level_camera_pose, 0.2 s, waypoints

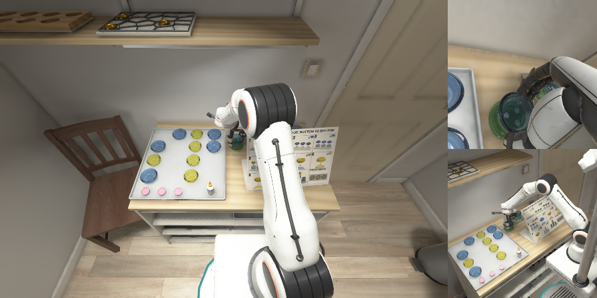R 78 769 711, 0 100 0, 65 0 76, 78, tips 21 15 176, 34 115 178, 9 114 177, -14 58 85, -30 58 77. Base. Head 0 50. Camera 828, 0 77 64, 100 0 0
R519692428500600500565500576078t500500500i500500500m500500500r500500500l500500500 B500500500 E500500

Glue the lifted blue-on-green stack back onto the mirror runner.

R519685428500600499565500576064t501519499i499491499m500492498r499501496l500501496 E499500
